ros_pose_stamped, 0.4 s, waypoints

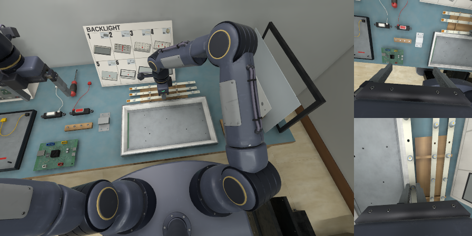R 528 -14 67, 0 0 -100, 100 2 0, 15. L 388 340 334, 0 0 -100, 0 -100 0, 110. Base. Head -8 62. Camera 37 -8 736, 47 -7 -88, -15 -99 0
right_pose: {position: {x: 0.5277, y: -0.0138, z: 0.0674}, orientation: {x: 0.702, y: 0.713, z: -0.001, w: 0.001}}
right_gripper: {position: 0.0149}
left_pose: {position: {x: 0.3880, y: 0.3396, z: 0.3339}, orientation: {x: 1.000, y: 0.000, z: -0.001, w: 0.000}}
left_gripper: {position: 0.1100}
base: {forward: 0.0000, left: 0.0000, turn_left: 0.000}
head: {pan: -0.148, tilt: 1.079}

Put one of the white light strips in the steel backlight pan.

right_pose: {position: {x: 0.3636, y: -0.0130, z: 0.0705}, orientation: {x: 0.711, y: 0.703, z: -0.002, w: -0.001}}
right_gripper: {position: 0.0098}
left_pose: {position: {x: 0.3881, y: 0.3394, z: 0.3339}, orientation: {x: 1.000, y: 0.000, z: -0.001, w: 0.000}}
base: {forward: 0.0001, left: 0.0000, turn_left: 0.000}
